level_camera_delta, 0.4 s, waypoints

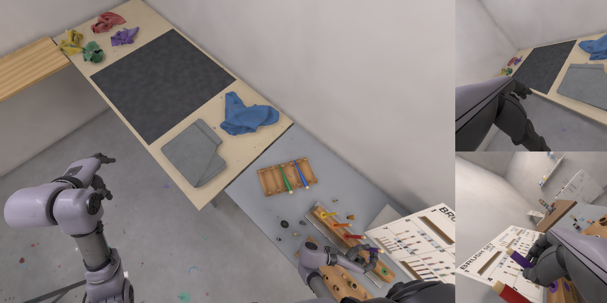R 531 781 -80, 85 3 52, 52 -4 -85, 11, tips 15 35 124, 22 62 125, 5 60 125, -11 38 58, -28 40 51. L -368 563 142, 0 100 0, 23 0 -97, 96, tips 15 12 123, 26 -105 124, 5 -106 125, -16 -106 122, -40 -102 103. Base. Head -14 68. Camera 1685, 0 93 38, 100 0 0

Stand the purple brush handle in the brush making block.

R500510500500500500489t503518494i499491497m500492496r500501500l500499501
